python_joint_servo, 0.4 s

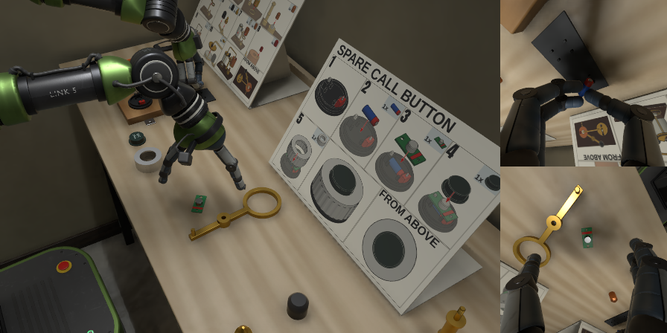R joints 12 -7 97 -21 -57 -145, 457 -336 73, -2 2 -100, -75 66 3, 126, tips 0 -75 146, 12 74 147, -12 74 147. L joints -25 26 48 -38 -55 -85, 624 5 34, 13 -22 -97, 68 73 -7, 1, tips 0 10 130, 12 -10 131, -12 -7 130. Torso joints 790. Base. Camera 202 -907 683, 39 62 -68, 84 -54 0
right.servo_j([0.218, -0.121, 1.697, -0.362, -1.000, -2.531])
right.gripper.move(0.126)
right.move_thumb(0.000, -0.075, 0.146)
right.move_index(0.012, 0.074, 0.147)
right.move_middle(-0.012, 0.074, 0.147)
left.servo_j([-0.439, 0.448, 0.831, -0.658, -0.964, -1.491])
left.gripper.move(0.001)
left.move_thumb(0.000, 0.010, 0.130)
left.move_index(0.012, -0.010, 0.131)
left.move_middle(-0.012, -0.007, 0.130)
torso.move(0.790)
base.move(0.000, 0.000, 0.000)

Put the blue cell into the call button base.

left.servo_j([-0.480, 0.457, 0.829, -0.705, -1.199, -1.175])
left.gripper.move(0.000)
left.move_thumb(0.000, 0.009, 0.129)
left.move_index(0.012, -0.006, 0.128)
left.move_middle(-0.012, -0.006, 0.130)
